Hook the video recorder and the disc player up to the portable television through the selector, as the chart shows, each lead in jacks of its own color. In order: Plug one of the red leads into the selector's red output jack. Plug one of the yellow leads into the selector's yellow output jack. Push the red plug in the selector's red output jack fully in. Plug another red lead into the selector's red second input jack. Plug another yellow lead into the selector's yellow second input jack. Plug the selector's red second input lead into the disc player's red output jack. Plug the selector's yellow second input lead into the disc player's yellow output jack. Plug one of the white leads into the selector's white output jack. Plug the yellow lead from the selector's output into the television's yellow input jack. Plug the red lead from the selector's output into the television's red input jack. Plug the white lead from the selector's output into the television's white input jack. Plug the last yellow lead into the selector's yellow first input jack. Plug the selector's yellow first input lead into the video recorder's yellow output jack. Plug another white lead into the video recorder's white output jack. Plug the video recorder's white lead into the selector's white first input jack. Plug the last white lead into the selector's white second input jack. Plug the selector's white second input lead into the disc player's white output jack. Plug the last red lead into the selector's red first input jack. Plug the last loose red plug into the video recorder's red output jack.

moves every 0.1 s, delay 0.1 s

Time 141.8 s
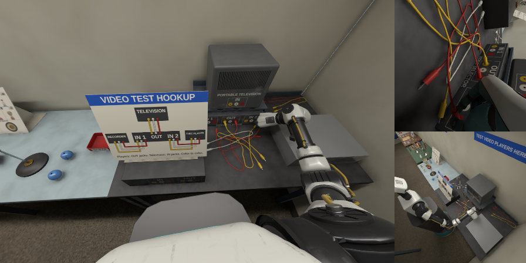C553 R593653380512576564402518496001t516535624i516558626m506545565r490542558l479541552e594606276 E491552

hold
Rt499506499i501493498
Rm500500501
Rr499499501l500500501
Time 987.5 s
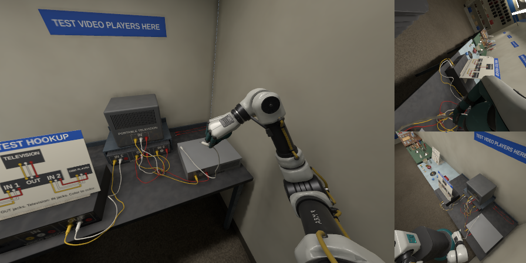C534 R515583348475593526413491452000t513542624i517552626m506545565r490543558l478541552e583595308 E479532

R514526498496502492500
R514526500496503493500
R514525502496503493500
R514525505497504494500
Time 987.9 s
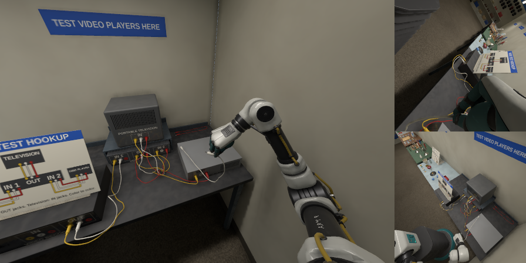C534 R521594347486597521411497454000t513542624i517552626m506545565r490543558l478541552e586598304 E479532

R514524506497504494500
R515523507498505495500
R515522508498505495500
R515522509499505496500
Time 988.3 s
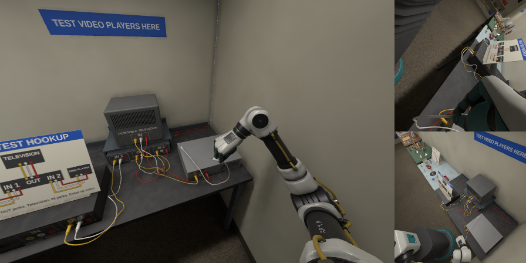C534 R527605350495598518409502460000t513542624i517552626m506545565r490543558l478541552e587600300 E479532

R514522510499505496500
R514522512500505496500
R514522514500505497500
R512522516500505498500
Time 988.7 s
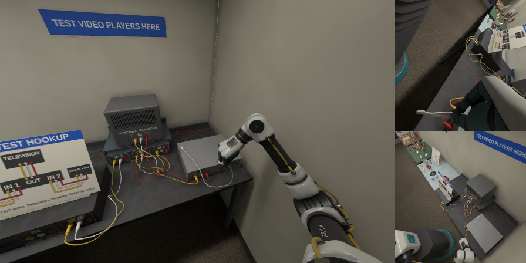C534 R533614354501599516406507466000t513542624i517552626m506545565r490543558l478541552e588602297 E479532

R510520517501505499500
R507520518502505499500
R505520519503504500500
R501519521504504502500
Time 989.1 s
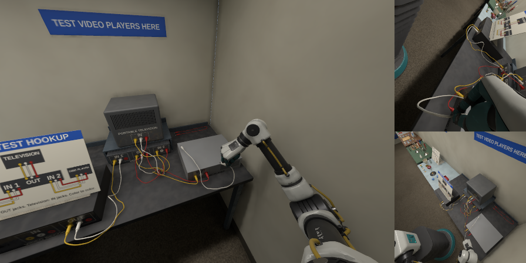C534 R538624361504599516404508473000t513542624i517552626m506545565r490543558l478541552e586606297 E479532

R498517522505504503500
R496516524505503503500l500499501
R495516524505503503500m500499501r500499501
R493514524505503503500
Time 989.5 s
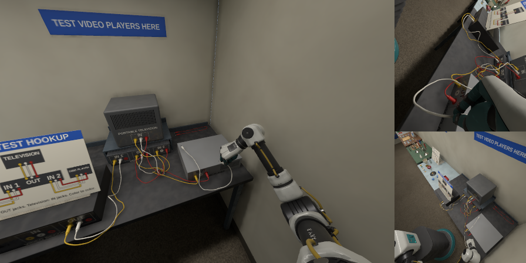C534 R538632371501598521403506478000t513542624i517552626m506545565r490543558l478541553e580610298 E479532

R491512524506502503500m500499502r500499501l501500501
R489509525506501503500r500500501
R488508524506501503500m500500502r500500501l501500501
R487507522506501502500r500500501
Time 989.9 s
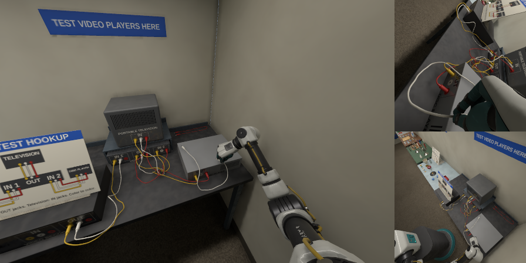C534 R535637381498596528402503481000t513542624i517552626m506544567r490541559l479540554e571612301 E479532

R488506517505501501500l500500501
R492502509503500501500
R497499503
hold
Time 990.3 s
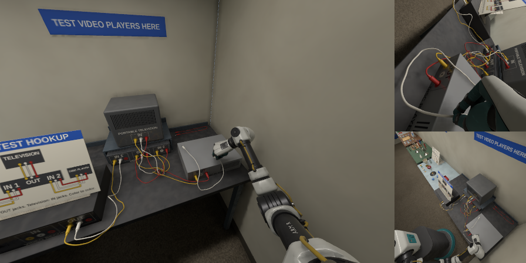C534 R531640389495594533402502482000t513542624i517552626m506544568r490541560l479540555e564613304 E479532

Rm500500498r500500499l500500499
Rr500500498l500500498
Rm500501498r500501498
Rm500501498
Rl500501499
hold
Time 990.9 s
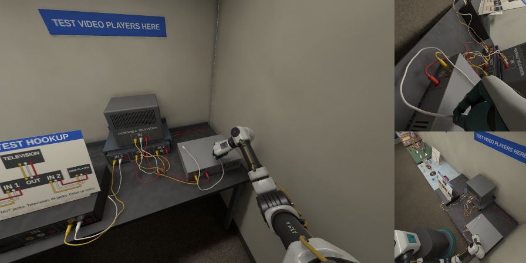C534 R531640389495594534402501482000t513542624i517552626m506545565r490542558l478541553e564612304 E479532

Rr500500499
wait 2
R497500502501500500500
R495502505
R496501504501500500500
hold
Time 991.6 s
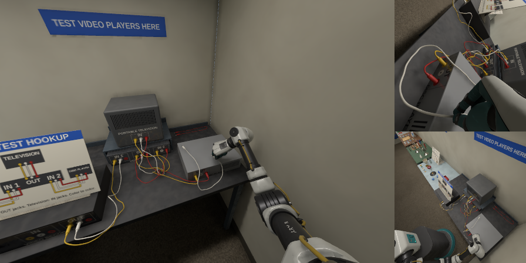C534 R530641391495594534402501482000t513542624i517552626m506545565r490542558l478541552e562612305 E479532

hold
hold
hold
R498499502501500500500
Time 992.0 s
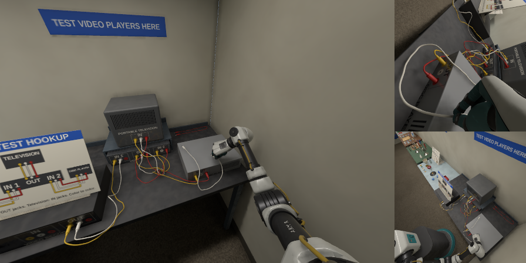C534 R530641391495594535402501482000t513542624i517552626m506545565r490542558l478541552e562612305 E479532

R497501506502500500500
R495503510502499500500
R495504512503499499500
R493504513503498499500
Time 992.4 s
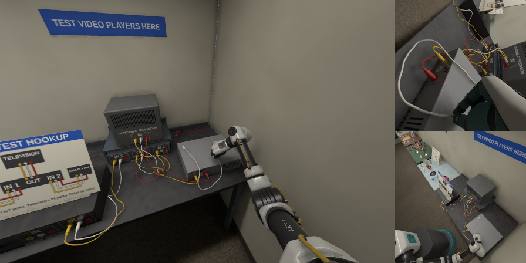C534 R529643394495593536402502481000t513542624i517552626m506545565r490542558l478541552e560612307 E479532

R492505513504498499500
R491504512503498499500
R492504510503498498500
R493502507
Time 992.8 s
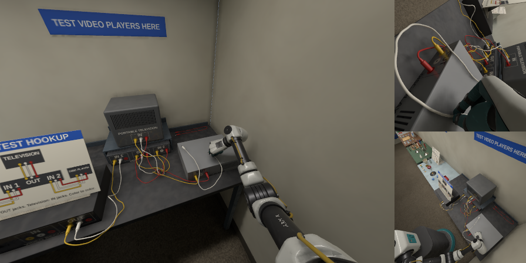C534 R526645400495592540402504479000t513542624i517552626m506545565r490542558l478541552e554610310 E479532

R495501504502499499500
R497500501
hold
hold
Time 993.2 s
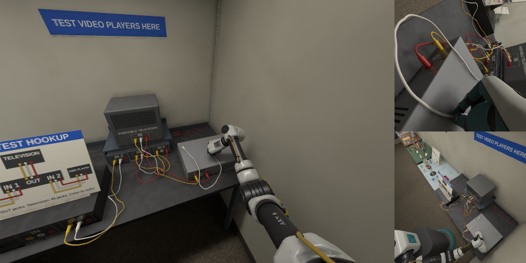C534 R524646402496591542403506478000t513542624i517552626m506545565r490542558l478541552e551608312 E479532

Rt503505498i501494498m500499501r500500501l501499501
Rt502493500i499507500m500499504r500499502l500500502
Rt502479500i498521501m500499507r500498507l501498504
R500499499t502475500i498524501m500499507r500500505l500498505
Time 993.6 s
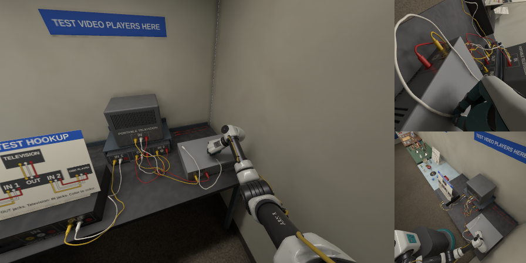C534 R524646402496591542403506478000t514539624i517553626m506544568r490541559l478541554e551608312 E479532

Rt501477500i499525499m500500505r500500504l500499504
Rt501485499i500518498r500500502l500500502
Rt500495499i500513497l500500502
Rt500502500i500508498r500499501
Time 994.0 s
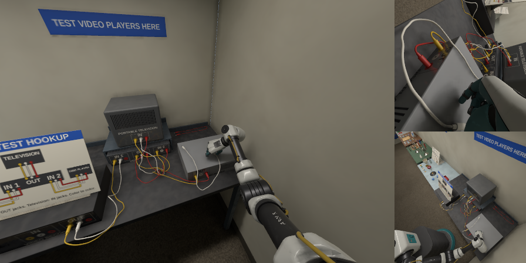C534 R524646402496591542403505478035t516512624i515581624m506543574r490541565l479539559e551608312 E479532

Ri500504500
Ri500500501
Ri500497501
Ri500496501
Ri500495501
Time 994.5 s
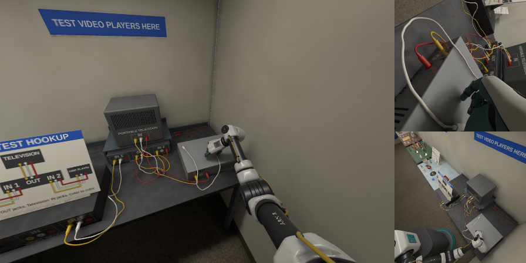C534 R524646402495591542403505478034t515515624i515585624m506543574r490540566l478539560e551608312 E479532

Ri501495501
Ri501495501
Ri501495501
Ri501495500
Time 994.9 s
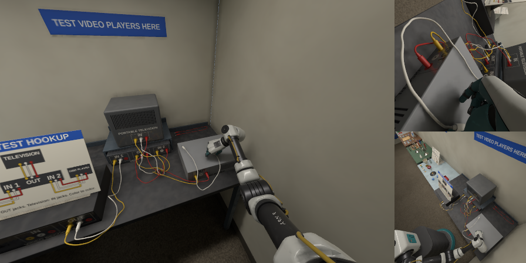C534 R524646402495591542403505478032t515515624i515581625m506543574r490540566l478539560e551608312 E479532

Ri501495500
hold
hold
hold
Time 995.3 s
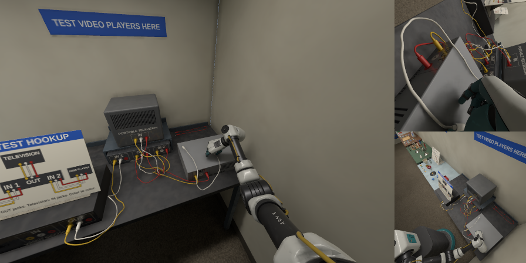C534 R524646402495591542403505478030t515515624i515578626m506543574r490540566l478539560e551608312 E479532

hold
hold
hold
hold
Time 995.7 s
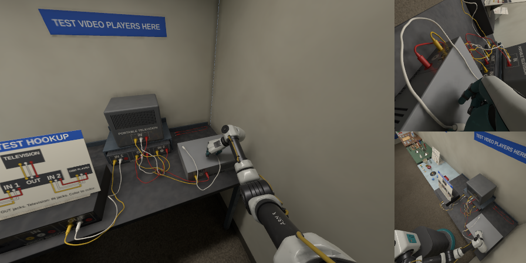C534 R524646402495591542403505478030t515515624i515577626m506543574r490540566l478539560e551608312 E479532

hold
hold
R503485492503499501500t499503500i500496500
R507472485507499502500t500504500i501495499l501500499
